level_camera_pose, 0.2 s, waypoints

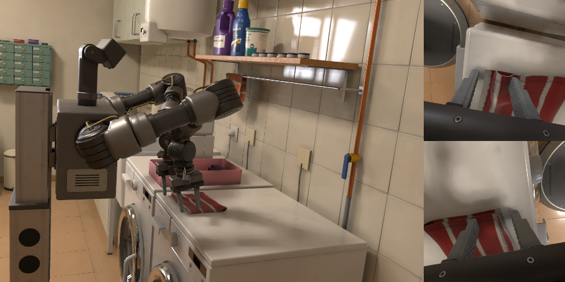R -36 500 1401, 20 98 7, -92 21 -34, 50. L -116 502 1570, 10 99 4, 93 -10 35, 47. Base. Camera 1375, 2 18 98, 100 -8 0
R491625600520598507408521466050 L471625643510599504593490535047 B500500500

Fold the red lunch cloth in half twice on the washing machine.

L470626642510599504593490535042
